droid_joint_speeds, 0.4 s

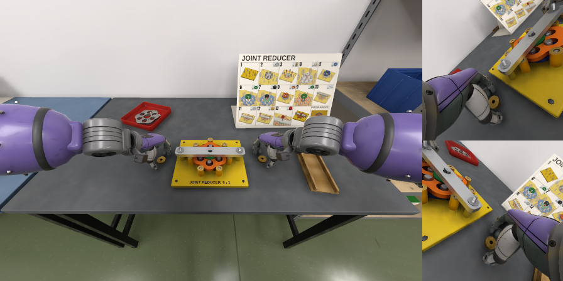R joints 117 64 -104 122 49 -51 54, 495 -185 16, 0 -1 -100, 94 34 0, 50, tips 15 14 124, 24 79 125, 6 79 125, -10 40 66. L joints 133 60 -124 123 48 -45 63, 490 178 15, 0 0 -100, -94 35 0, 50, tips 15 -14 124, 23 -79 125, 6 -79 125, -10 -40 66. Torso joints 386. Base. Head 0 45. Camera 182 0 418, 71 0 -71, 0 -100 0

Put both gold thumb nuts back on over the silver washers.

[0.00, 0.00, 0.00, 0.00, 0.00, 0.00, 0.00, 0.70, -0.001, 0.029, 0.000, 0.000, -0.029, 0.000, 0.000, -0.030, 0.000, 0.000, 0.000, 0.000, 0.00, 0.00, 0.00, 0.00, 0.00, 0.00, 0.00, 0.71, 0.000, -0.032, 0.000, 0.000, 0.030, 0.000, 0.000, 0.028, 0.000, 0.000, 0.000, 0.000, 0.000, 0.000, 0.000, 0.000, 0.00, 0.00]
